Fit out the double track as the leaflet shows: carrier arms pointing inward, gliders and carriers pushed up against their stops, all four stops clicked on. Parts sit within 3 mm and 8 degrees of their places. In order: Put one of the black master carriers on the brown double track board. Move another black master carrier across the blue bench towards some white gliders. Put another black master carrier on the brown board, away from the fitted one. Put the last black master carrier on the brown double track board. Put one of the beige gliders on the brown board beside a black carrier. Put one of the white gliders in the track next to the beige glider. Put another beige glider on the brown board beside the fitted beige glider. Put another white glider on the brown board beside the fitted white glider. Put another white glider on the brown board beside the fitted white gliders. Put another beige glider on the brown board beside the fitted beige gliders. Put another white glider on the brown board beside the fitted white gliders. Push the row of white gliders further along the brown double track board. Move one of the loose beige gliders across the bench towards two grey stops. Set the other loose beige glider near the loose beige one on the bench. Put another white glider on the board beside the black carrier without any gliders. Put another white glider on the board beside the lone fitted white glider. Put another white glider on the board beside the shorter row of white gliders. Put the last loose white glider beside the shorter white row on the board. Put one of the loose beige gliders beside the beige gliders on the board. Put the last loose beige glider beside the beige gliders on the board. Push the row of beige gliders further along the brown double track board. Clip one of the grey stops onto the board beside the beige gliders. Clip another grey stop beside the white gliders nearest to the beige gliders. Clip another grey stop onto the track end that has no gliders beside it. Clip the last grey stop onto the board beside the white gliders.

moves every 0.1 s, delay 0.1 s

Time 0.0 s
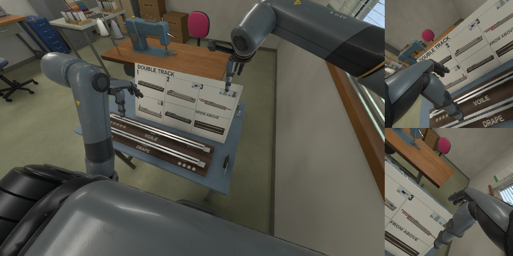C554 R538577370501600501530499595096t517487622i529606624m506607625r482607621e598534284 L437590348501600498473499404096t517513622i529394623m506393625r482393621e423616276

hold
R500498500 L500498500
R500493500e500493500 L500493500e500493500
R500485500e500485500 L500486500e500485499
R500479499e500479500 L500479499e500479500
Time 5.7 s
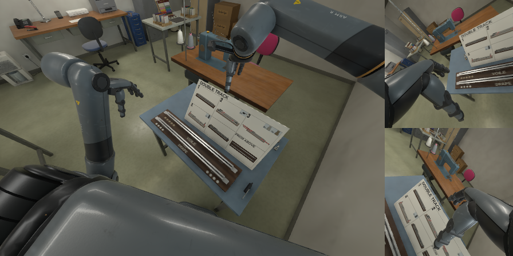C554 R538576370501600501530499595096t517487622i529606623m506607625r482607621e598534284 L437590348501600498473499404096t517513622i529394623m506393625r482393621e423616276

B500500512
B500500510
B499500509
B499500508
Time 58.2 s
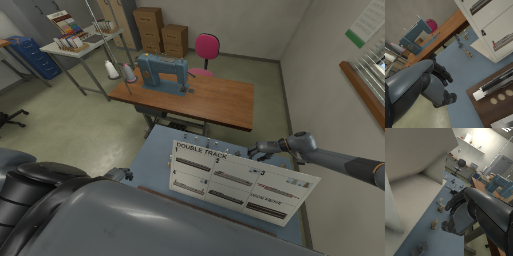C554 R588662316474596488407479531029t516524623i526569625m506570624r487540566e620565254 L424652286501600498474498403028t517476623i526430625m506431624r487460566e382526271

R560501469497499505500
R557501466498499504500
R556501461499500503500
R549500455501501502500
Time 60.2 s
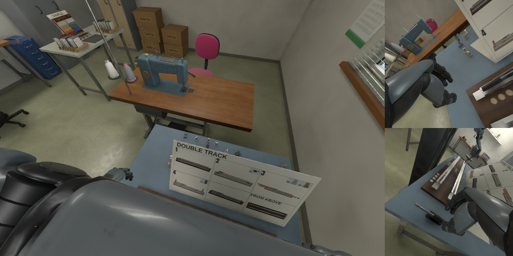C554 R603667222500600501406499533029t516524623i526569625m506570624r487540566e622533202 L424652286501600498474498403028t517476623i526430625m506431624r487460566e382526271

hold
hold
hold
hold
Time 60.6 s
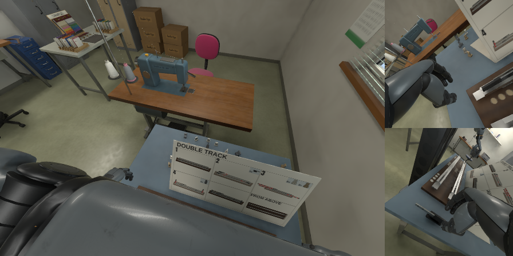C554 R603667223499600501406499533029t516524623i526569625m506570624r487540566e622533202 L424652286501600498474498403028t517476623i526430625m506431624r487460566e382526271

R498506499
R496513497500499500500
R496519495
R497521495500499500500
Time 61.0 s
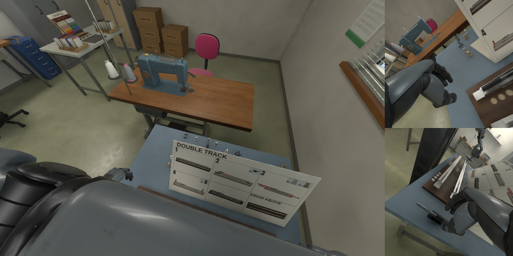C554 R602671222499600501405499532029t516524623i526569625m506570624r487540566e623536203 L424652286501600498474498403028t517476623i526430625m506431624r487460566e382526271

R498517496
R499511498
R500505500
hold
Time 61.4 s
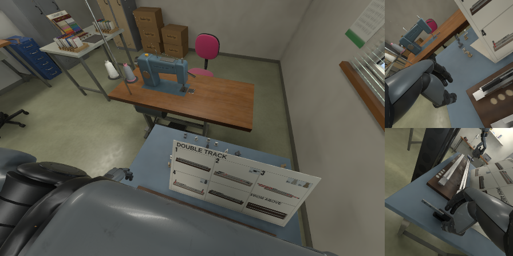C554 R601677220499600501405499532029t516524623i526569625m506570624r487540566e624542204 L424652286501600498474498403028t517476623i526430625m506431624r487460566e382526271

hold
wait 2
Rt501504501i499494500m500496501
hold
Rt501504500i499494500m500495500
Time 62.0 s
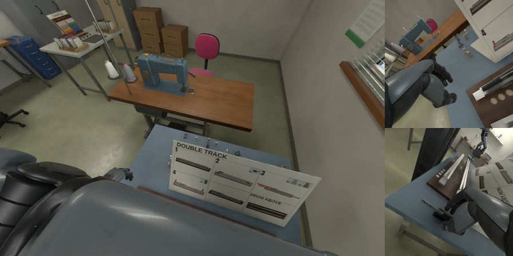C554 R601677221499600501405499532025t517526624i525566625m506568625r487540566e624542204 L424652286501600498474498403028t517476623i526430625m506431624r487460566e382526271

Rt500505500i499494500m500494500
Rt500505500i499494500m500494500
Ri499494500m500494500
Rt500505500i499493500m500494500
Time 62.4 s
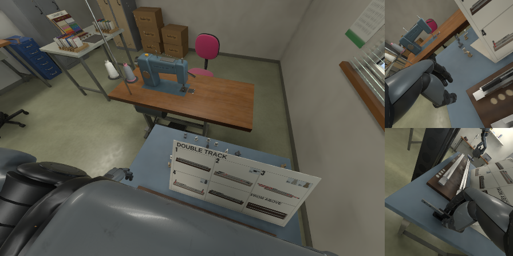C554 R601677221499600501405499532011t517532624i524558625m506560625r487540566e624542204 L424652286501600498474498403028t517476623i526430625m506431624r487460566e382526271

Rt500505500i499493500m500494500
Rt500506499m500494499
Rt500502499m500498499
Rt501508497i499494497m500497498r500500499
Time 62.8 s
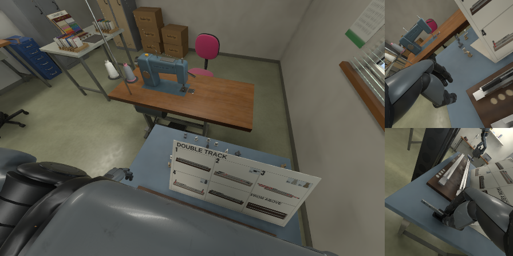C554 R601677221499600501405499532003t517535624i524554626m506554625r487540566e624542204 L424652286501600498474498403028t517476623i526430625m506431624r487460566e382526271

Rt502515495i499491496m500494497r500500497
Rt502520493i499490495m500492496
Rr500500497
R499494499i499489496r500500497
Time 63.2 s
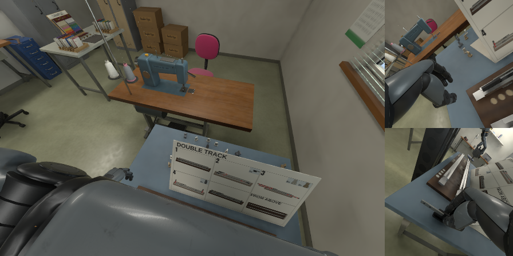C554 R601677221499600501405499532000t516537623i524553625m506554624r487540563e624542204 L424652286501600498474498403028t517476623i526430625m506431624r487460566e382526271

R499484499r500500497
R500469500499501499500r500500497
R499454502498502499500
R495452505493507497500r500501497
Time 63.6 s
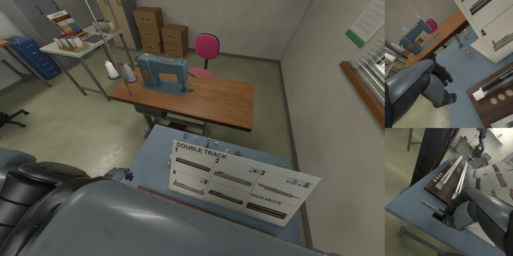C554 R601667220500600500406500533000t516536623i524553625m506554624r487540560e622535203 L424652286501600498474498403028t517476623i526430625m506431624r487460566e381526271

R490460508486515494500
R487472510481520492500
R487481510480522493500r500501499e492483502
R489489509481522494500
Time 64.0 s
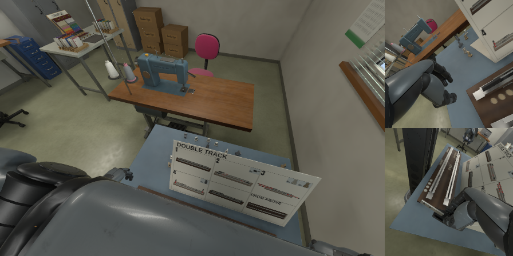C554 R596652224508596474418521554000t516537623i524553625m506554624r487541558e615517201 L424653286501600498474498403028t517476623i526430625m506431624r487460566e382526271

R492493509483523493500
R493498507487522491500t503518493r500501499
R496502506493520487500
R498505505497518485500
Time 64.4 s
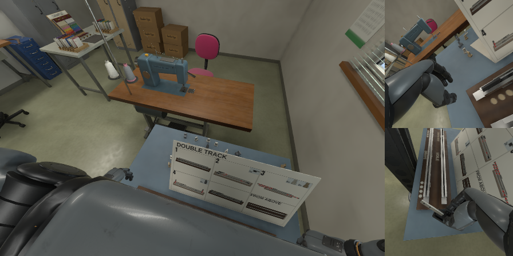C554 R594651227510588454443543570000t516537623i524553625m506554624r486542556e615515206 L424653286501600498474498403028t517476623i526430625m506431624r487460566e382526271

R498507502501517486500
R498508499505517489500
R497508497506517490500e503501519
R494507490510519492500e503505511
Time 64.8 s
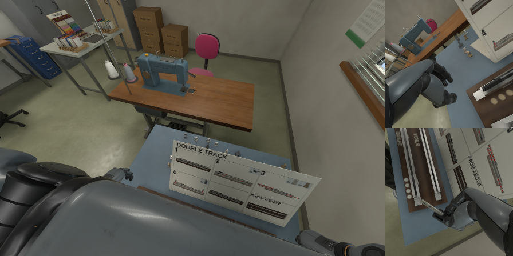C554 R595654227514588454467548582000t516537623i524553625m506554624r486543556e616515211 L424653286501600498474498403028t517476623i526430625m506431624r487460566e382526271

R487506483515522496500
R484504480519524498500
R483503476521523500500
R482504474522522501500
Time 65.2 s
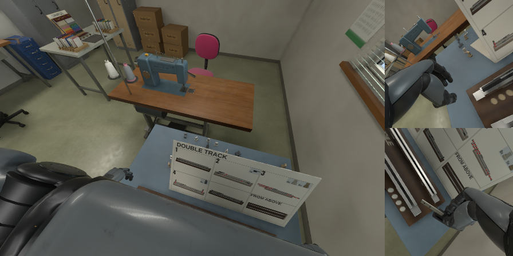C554 R589656221506597476503524597000t516537623i524553625m506554624r486543556e619520208 L424652286501600498474498403028t517476623i526430625m506431624r487460566e382525272

R481507475523521500500
R483516480519517498500
R485527485513513497500
R490528492507507498500
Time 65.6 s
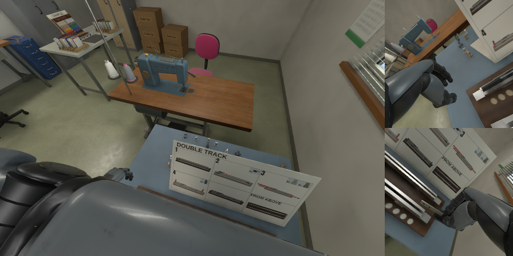C554 R582662213505600502528496596000t516537623i524553625m506554624r486543556e620540193 L424652286501600498474498403028t517476623i526430625m506431624r487460566e382525272

R495522498
R499512502t504517494i499488495
R500504502499500500500
hold
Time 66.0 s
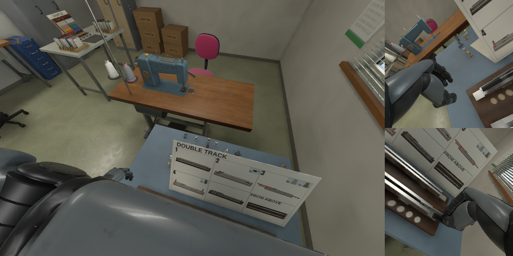C554 R581668213505600505530494595000t517537623i524553625m506554624r486543556e619548188 L424652286501600498474498403028t517476623i526430625m506431624r487460566e382525271

hold
hold
R499500501500501500500
R498502502500504501500
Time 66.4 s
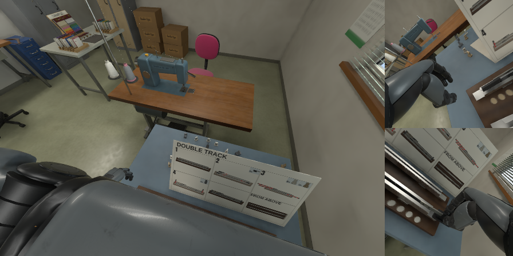C554 R581668213506600504531494595000t517537623i524553625m506554624r486543556e619548189 L424652286501600498474498403028t517476623i526430625m506431624r487460566e382525272

R497503502501505501500
R496502502501505501500
R495502502501504501500
R495502502
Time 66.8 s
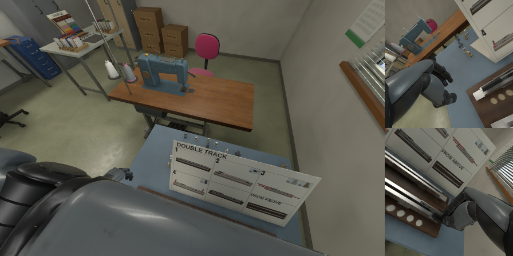C554 R580669214504600505537494593000t517537623i524553625m506554624r486543556e618549187 L424652286501600498474498403028t517476623i526430625m506431624r487460566e382525272

R495501502
R495500502
R495501502
R495501502500500501500
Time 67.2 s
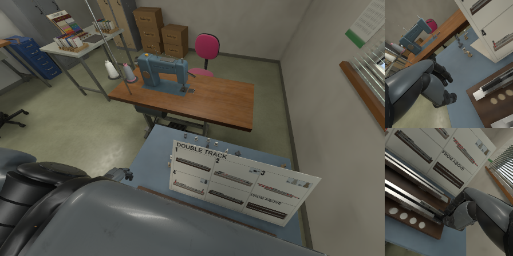C554 R578669215504600505538493592000t517537623i524553625m506554624r486543556e618551186 L424652286501600498474498403028t517476623i526430625m506431624r487460566e382525272

hold
hold
hold
R500501500
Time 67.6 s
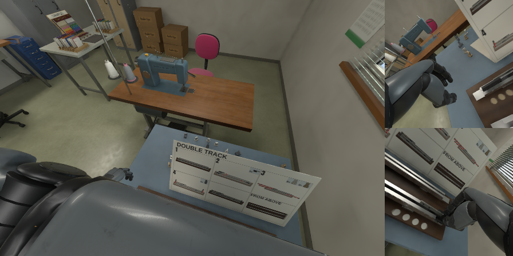C554 R577669215503600505538494592000t517537623i524553625m506554624r486543556e618551186 L424652286501600498474498403028t517476623i526430625m506431624r487460566e382525271

R497501501
R491501503500500501500
R485501504
R482501505500501501500
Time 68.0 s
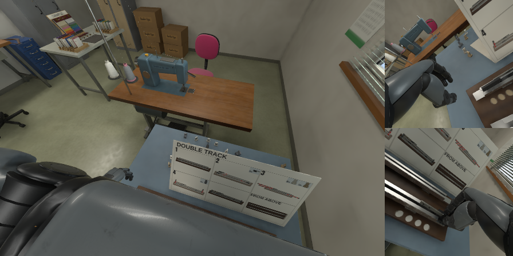C554 R573669216502600506538494592000t517537623i524553625m506554624r486543556e617553185 L424652286501600498474498403028t517476623i526430625m506431624r487460566e382525271

R482501505
R482501506500500501500
R483501505
R488501503
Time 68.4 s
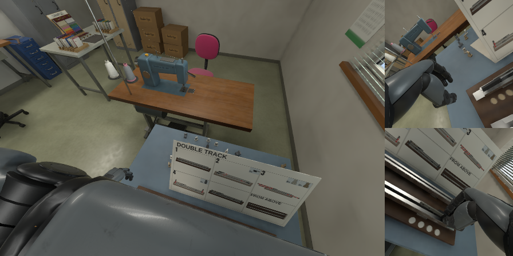C554 R566669218501600506538494592000t517537623i524553625m506554624r486543556e616556183 L424652286501600498474498403028t517476623i526430625m506431624r487460566e382525272

R493501502
hold
R499501500
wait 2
Rt502509498i500494498m500497499
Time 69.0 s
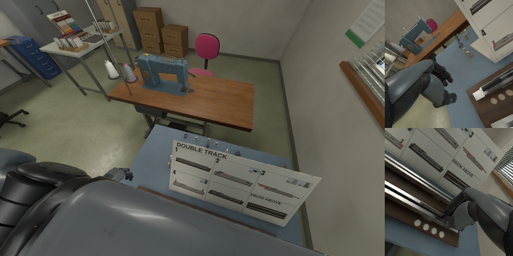C554 R564669219501600506538494592002t516536624i524553625m506554625r486543556e615559182 L424652286501600498474498403028t517476623i526430625m506431624r487460566e382525271

Rt499500500i500499500m500499500
Rt500499500i500501500m500501500
Rt500499500i500502500m500502500
Rt501498499i500502499m500502499
Rt501498500i500503500m500503500
Rt501492500i501514500m500509500r500499504
Rt500488500i501514500m500513500r500499505
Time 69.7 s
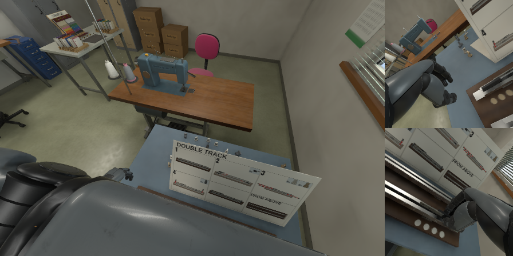C554 R564669219501600506538494592008t517533623i524556625m506558625r486543556e615559182 L424652286501600498474498403028t517476623i526430625m506431624r487460566e382525271

Rt500492500r500499505
Rr500499505
Rr500499505
Rr500499504
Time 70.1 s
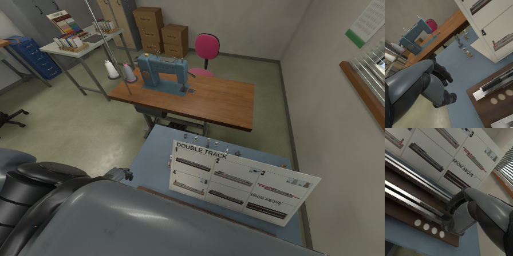C554 R564669219501600506538494592029t517524623i526569625m506569624r487541562e615559182 L424652286501600498474498403028t517476623i526430625m506431624r487460566e382525271

R500495500 L503500504500501500500
R500485499r500500501 L508501511501502500500
R507476503 L517502522502504500500
R518469511 L526503535503507500500
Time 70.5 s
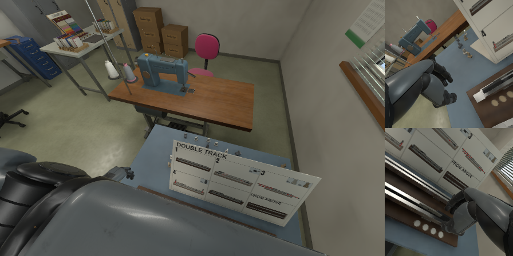C554 R564666219501600506538494592030t517524623i526569625m506570624r487540566e615556182 L426653288501600499473499404028t517476623i526430625m506431624r487460566e382526272

R531472520499500500500 L533503544502511499500
R544481527497500500500 L536503549501516500500
R548489529497500500500 L538501550501520500500
R543491526498500499500 L538500549500522500500
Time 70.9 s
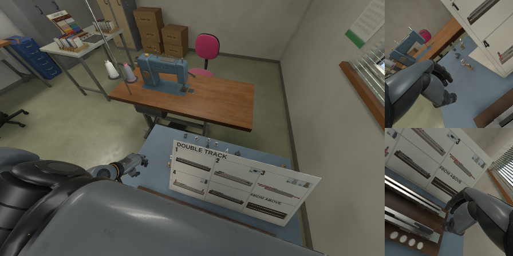C554 R579655228501600503538497592030t517524623i526569625m506570624r487540566e621534198 L441654308501600501454501411028t517476623i526431625m506431624r487460566e381535278

R534493520499500499500 L538500549500523501500
R522496513 L538501549499524501500e509521531
R512498507 L539502549499525501500
R506499503499500500500 L541502549499526502500
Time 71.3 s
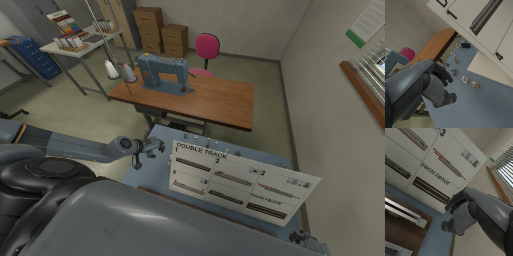C554 R591653235501600501538499592030t517524623i526569625m506570624r487540566e620526204 L456655327500600500429500429028t517476623i526431625m506431624r487460566e383542287

L543502546500527502500
L546501545500527502500
L550500538500527501500e545511547
L557499530500528501500e548515540
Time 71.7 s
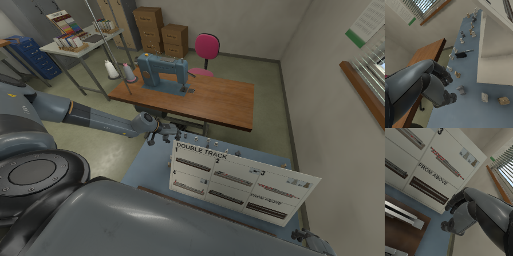C554 R593652236501600500538499592030t517524623i526569625m506570624r487540566e620525205 L474656347497600498407497463028t517476623i526431625m506431624r487460566e397547309

L561500516500526500500e548516533
L561501502500523499500
L561501490500521499500
L558502483500519499500
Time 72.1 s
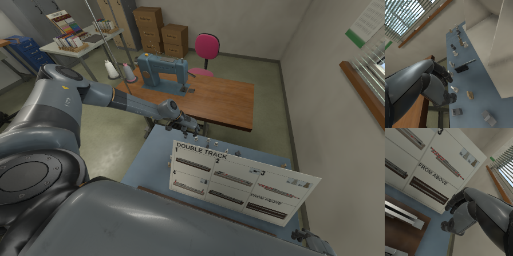C554 R593652235501600500538499592030t517524623i526569625m506570624r487540566e620525205 L500657355497600499400497501028t517476623i526431625m506431624r487460566e418554323

L549508483500516498500
L536517487500511498500
R499500500 L521522491500506499500
L508521496
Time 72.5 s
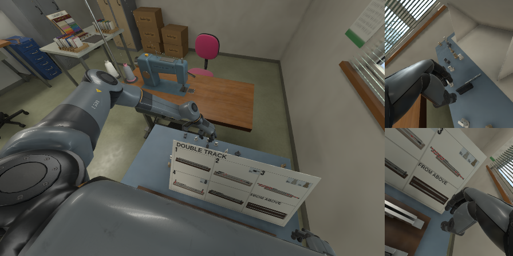C554 R592653236501600500538499592030t517524623i526569625m506570624r487540566e620525205 L523662348498600499403499526028t517476623i526430625m506431624r487460566e437563328

L501514499
hold
hold
hold
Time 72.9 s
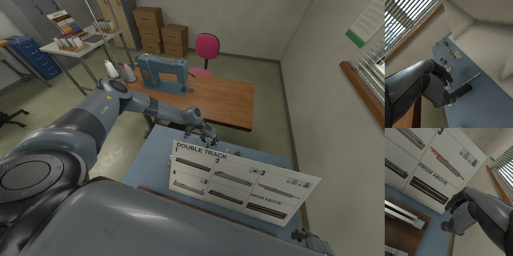C554 R593653235501600500538499592030t517524623i526569625m506570624r487540566e620525205 L524667347499600499404499527028t517476623i526431625m506431624r487460566e439566328

hold
hold
L499506497500501500500
L498513494500502500500
L499519493
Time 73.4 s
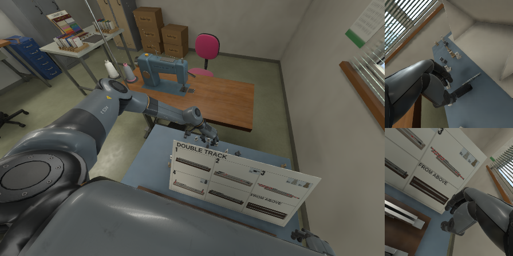C554 R592653235501600500538499592030t517524623i526569625m506570624r487540566e620525205 L524667347499600499404499527028t517476623i526431625m506431624r487460566e438567328

L500520495500501500500
L499516496
L500510498
hold
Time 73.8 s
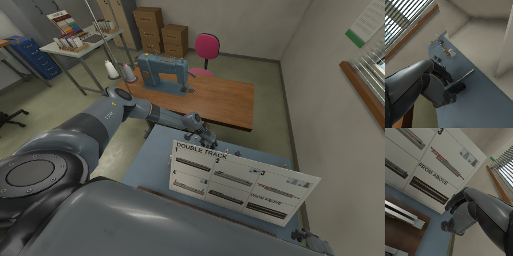C554 R592653235501600500538499592030t517524623i526569625m506570624r487540566e620525205 L523675344498600499404499529028t517476623i526431625m506431624r487460566e440572326

L500501500
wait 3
Lt500496500i500505500m500504500
hold
Li500505500m500504500
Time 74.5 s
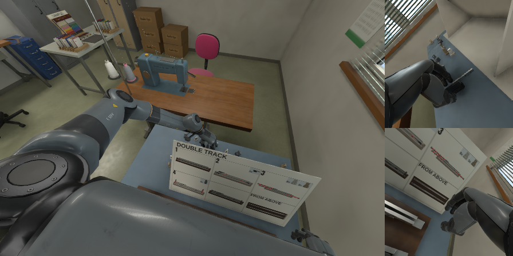C554 R592653235501600500538499592030t517524623i526569625m506570624r487540566e620525205 L524676344499600499404499529025t517474623i525433625m506433624r487460566e440573326

Lt500497500i500505500m500504500
Li500505500m500504500
Lt500497500i499505500m500504500
Lt500497500i499505500m500505500
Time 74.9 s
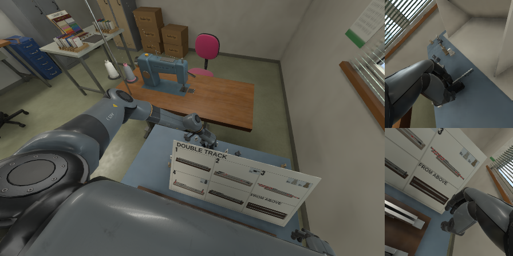C554 R592653235501600500538499592030t517524623i526569625m506570624r487540566e620525205 L524676344499600499404499529017t517471623i525438625m506437624r487460566e440573326

Lt500497500i499505500m500505500
Lt500497500i499506499m500505500
Lt500497500i499506499m500505500
Lt500496500i500504500m500505500
